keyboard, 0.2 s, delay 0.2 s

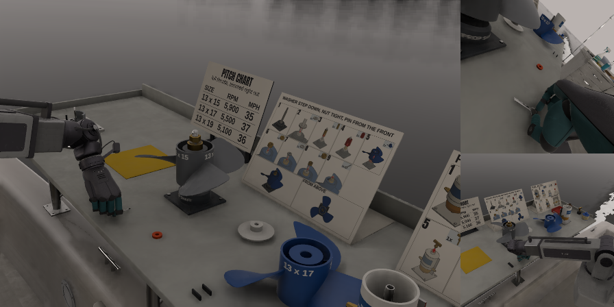R -292 652 1072, 0 100 0, 62 0 -79, 0, tips 18 35 105, 19 58 104, 7 33 70, -8 28 64, -17 31 56. Base. Camera 1470, 1 39 92, 100 -4 0

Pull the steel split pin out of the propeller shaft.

> thumb 0 -2 0 index -1 2 0 middle 0 0 4 ring 0 0 2 little 0 0 3
